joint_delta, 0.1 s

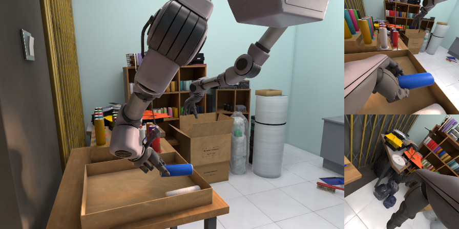R joints 27 -14 48 -22 -40 15, 624 -129 129, 0 0 -100, 100 0 0, 96, tips 15 -12 123, 26 105 124, 5 106 125, -16 106 122, -40 102 103. L joints -38 41 90 109 -43 -49, 157 338 78, -21 -60 -77, -96 26 6, 31, tips 14 -24 124, 23 -71 125, 5 -70 125, -12 -41 58, -27 -39 53. Torso joints 678. Base. Camera -457 696 420, 82 -53 -20, -54 -84 -2

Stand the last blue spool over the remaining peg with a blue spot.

R500500501500500500500 L490497613381535593485t503475493i499514497m500512496r500499498l500500499 B500500500
